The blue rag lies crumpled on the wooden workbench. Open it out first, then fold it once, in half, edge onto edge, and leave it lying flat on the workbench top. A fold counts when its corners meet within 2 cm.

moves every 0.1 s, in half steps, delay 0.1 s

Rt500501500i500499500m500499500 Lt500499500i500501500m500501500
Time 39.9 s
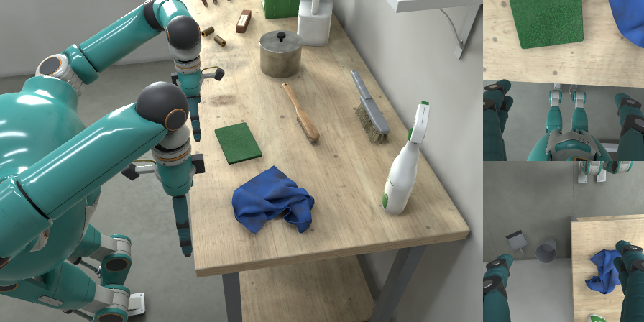C546 R470655364500600500487500599126t500425646i512574647m488574647e410617324 L465678459500600500514500401126t500575645i512426647m488426647e441641526

R501500502500498500500t500505500i500495500m500495500 L514502496500496500500t500495500i500505500m500505500e500494494
R503502503500496500500t500506500i500495500m500495500 L534504489500488500500t500494500i500506500m500506500e502484483
R505504505500494500500t500511500i500489500m500489500 L557506481500478500500t500488500i500512500m500512500e510486466
R508504506500492500500t500510500i500489500m500489500 L575508472500472500500t500489500i500511500m500511500e519494449
R508506506500490500500t500509500i500489500m500489500 L582514468500468500500t500491500i500511500m500511500
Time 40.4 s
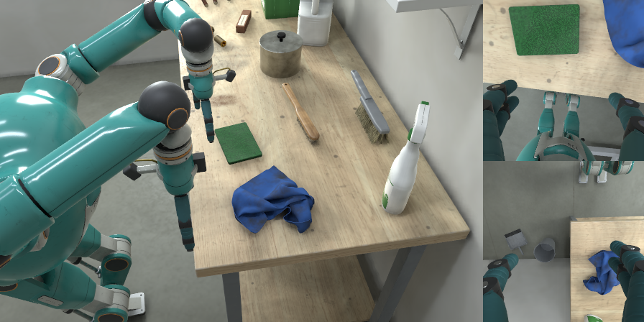C546 R470655365500600500483500599112t500435646i512564647m488564647e411617324 L474679456500600500525500403112t500565646i512436647m488436647e442639522

R508506506500490500500t500506499i500490499m500490499 L584518467499468498500t500494500i500511500m500511500
R506506507500490500500t500505500i500489500m500489500 L583528469499468498500t500495500i500511500m500511500
R508504508500490500500t500506500i500489500m500489500 L579534470499468498500t500495500i500511500m500511500
R508504508500490500500t500507500i500488500m500488500 L575538472501468498500t500493500i500511500m500511500
R508504506500490500500t500508500i500488500m500488500 L574542474501468498500t500492500i500511500m500511500
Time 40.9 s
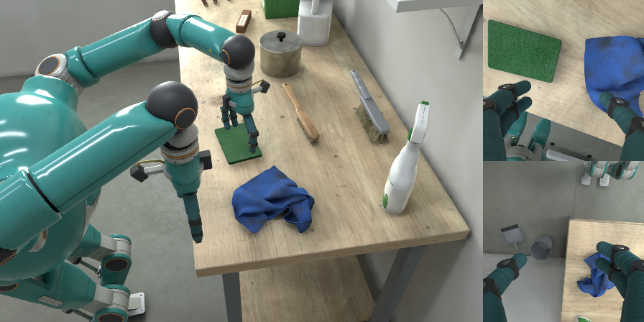C546 R473657367500600500474500597086t500445646i512548647m488548647e412616326 L496686448499600500552500415086t500555646i512453647m488453647e448642505

R505504505502490499500t500508500i500488500m500488500 L565544478499472498500t500491500i500511500m500511500
R505504505502492499500t500509500i500488500m500488500 L551540482499476498500t500491500i500512500m500512500
R503504505500494500500t500509500i500488500m500488500 L538532488499482498500t500491500i500512500m500512500
R502502506t500509500i500489500m500489500 L527524491499488498500t500492500i500512500m500512500
R501500504500498500500t500511500i500495500m500495500 L515514494499492498500t500489500i500506500m500506500
